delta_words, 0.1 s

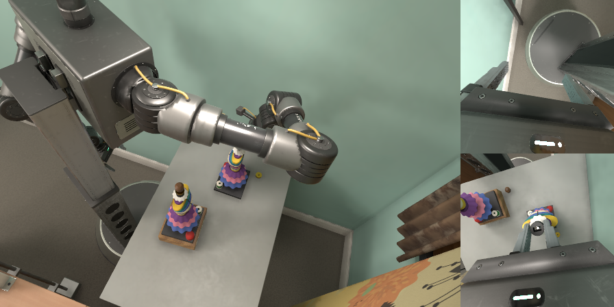R 126 909 621, -35 93 12, 32 0 95, 26. L -433 1298 754, 36 93 5, -30 16 -94, 110. Base. Camera 1967, 8 84 53, 100 -9 0

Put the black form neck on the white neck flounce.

R down 11 tipaway 0 close 4 L right 0 B500500500
